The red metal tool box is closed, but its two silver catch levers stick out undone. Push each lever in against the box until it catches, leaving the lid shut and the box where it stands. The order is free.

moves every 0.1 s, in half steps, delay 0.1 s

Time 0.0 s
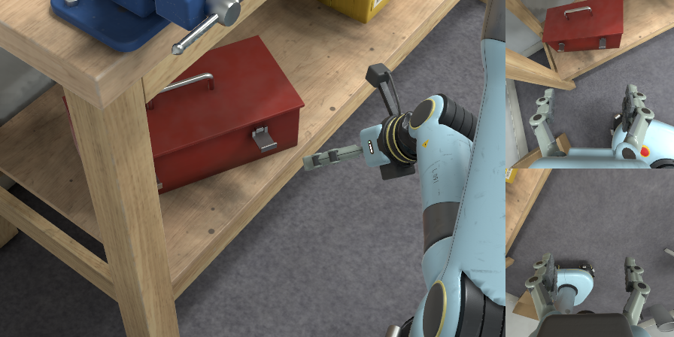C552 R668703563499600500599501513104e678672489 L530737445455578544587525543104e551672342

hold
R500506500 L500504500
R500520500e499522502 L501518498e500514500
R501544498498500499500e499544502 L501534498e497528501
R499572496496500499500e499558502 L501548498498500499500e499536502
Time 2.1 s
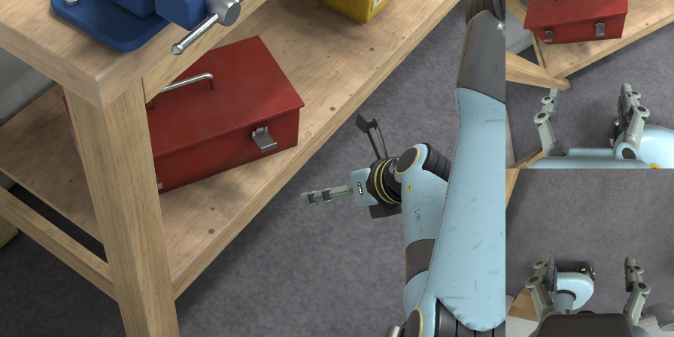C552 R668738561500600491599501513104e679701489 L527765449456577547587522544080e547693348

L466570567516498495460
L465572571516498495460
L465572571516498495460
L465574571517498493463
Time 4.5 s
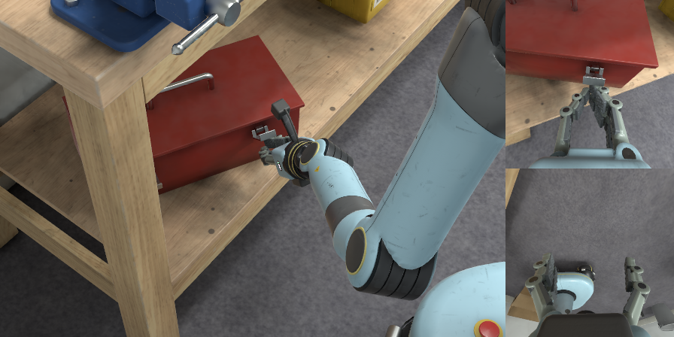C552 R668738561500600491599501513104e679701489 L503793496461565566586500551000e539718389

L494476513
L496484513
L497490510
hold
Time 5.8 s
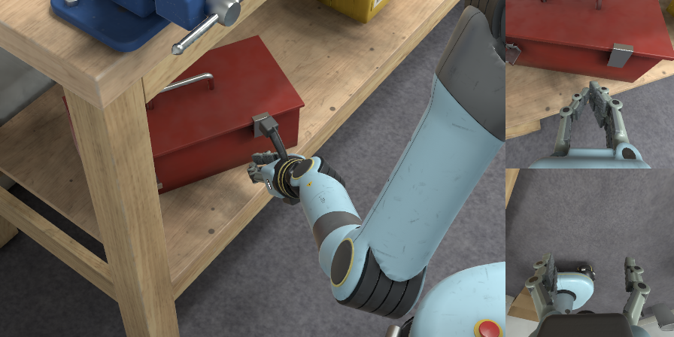C552 R668738561500600491599501513104e679701489 L496794482456564563582499558000e534713381

L427522458501464503500
L427522460501466503500
L431518465501468503500
L424518467501480503500
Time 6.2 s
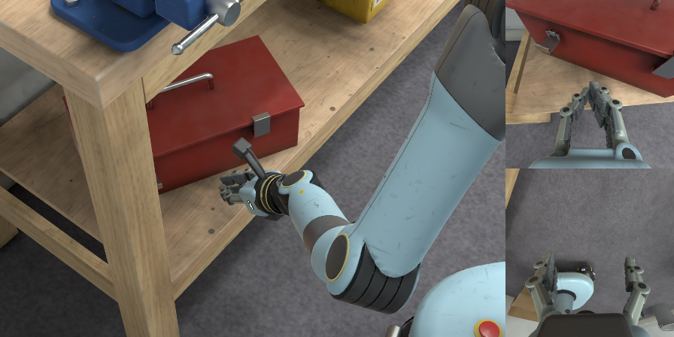C552 R668738561500600491599501513104e679701489 L481798474441562552565499576000e532714384

L418518467
L423514471
L441508481
L468504490
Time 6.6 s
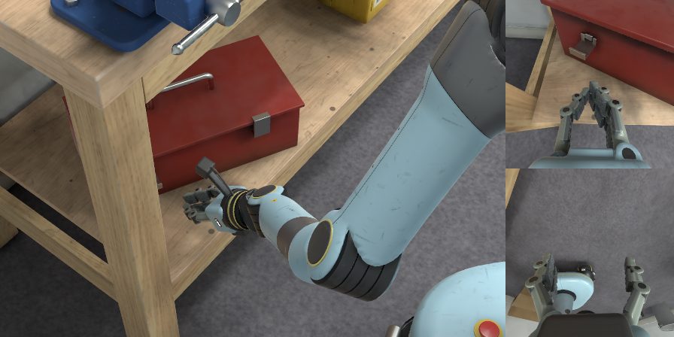C552 R668738561500600491599501513104e679701489 L465802468438561549561499579000e526712388

L489502494
hold
hold
L484504510498498499500
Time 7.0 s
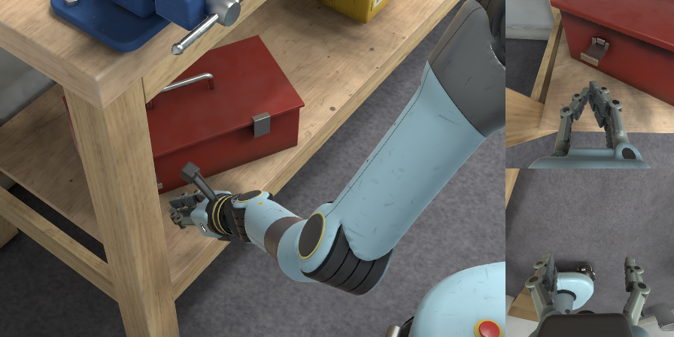C552 R668738561500600491599501513104e679701489 L462802467437561548561499579000e525712388

L469508519
L462508526
L468502521
L478486516
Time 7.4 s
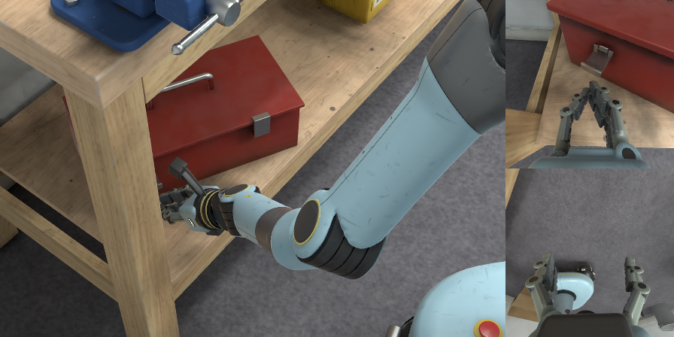C552 R668738561500600491599501513104e679701489 L456804471437562547560500580000e523713396

L487472506
L494464500
L497460503
L496460507
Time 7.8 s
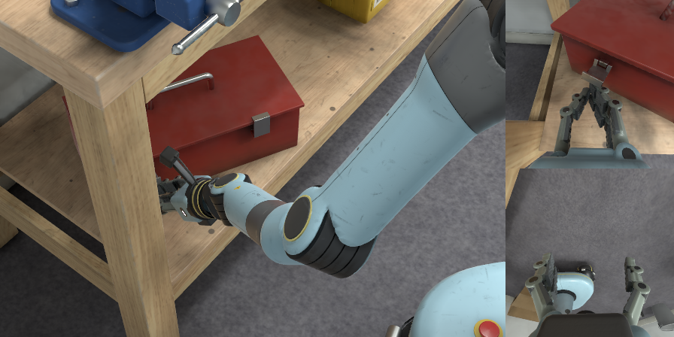C552 R668738561500600491599501513104e679701489 L454797472437562547560500580000e520710392

L497460510
L494466511
L493474508
L493484510
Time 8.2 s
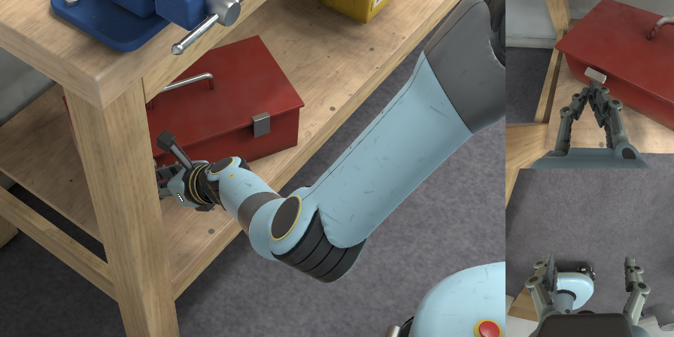C552 R668738561500600491599501513104e679701489 L453790474437562547560500580000e516706390

L493490508
hold
hold
hold
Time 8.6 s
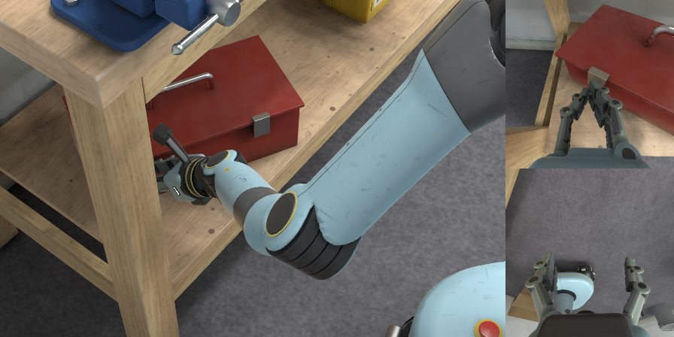C552 R668738561500600491599501513104e679701489 L452789475437562547560500580000e515706390

L529492488499500502540
L558484477499500502540
L576478468500500500540
L578478466502500501540
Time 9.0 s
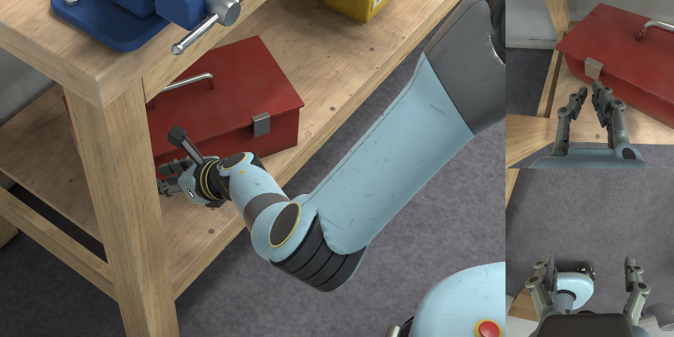C552 R668738561500600491599501513104e679701489 L462786471437562547560501580023e517704383

L580478467502500501540
L577480468500500500540
L565482473500500500540
L550486481500500500539
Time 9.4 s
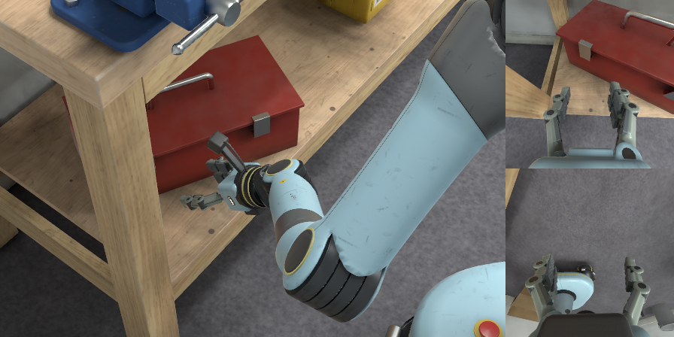C552 R668738561500600491599501513104e679701489 L477782465437562547560501580079e522701372

L528492490
L509498497
hold
hold
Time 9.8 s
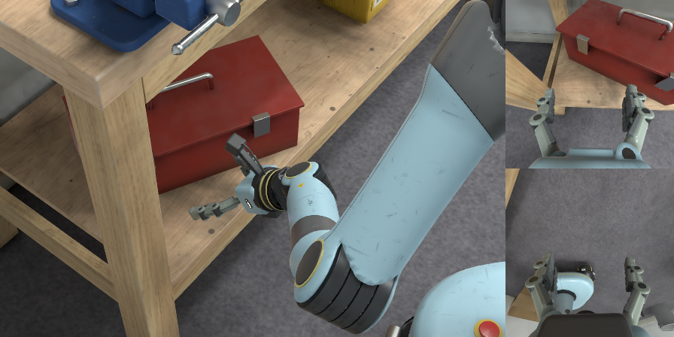C552 R668738561500600491599501513104e679701489 L481782464437562547560501580104e523701370

hold
hold
hold
hold
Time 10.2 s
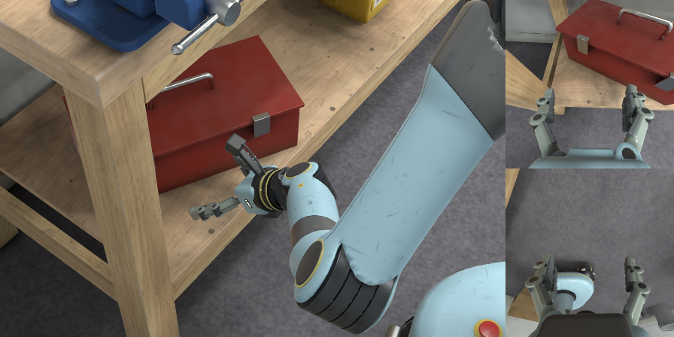C552 R668738561500600491599501513104e679701489 L481782464437562547560500580104e523701370

hold
hold
hold
hold
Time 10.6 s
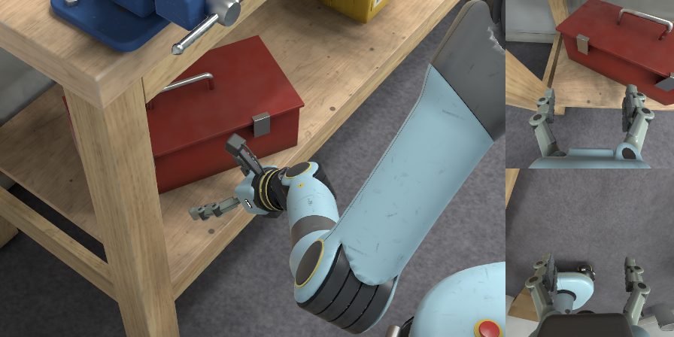C552 R668738561500600491599501513104e679701489 L481782464437562547560500580104e523701371

done
